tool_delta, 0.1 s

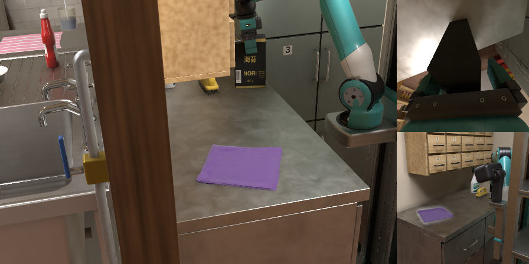R 157 537 1705, 12 99 0, 4 0 100, 94. Camera 690, -2 46 89, 100 5 0

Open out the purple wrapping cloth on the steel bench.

R500500496
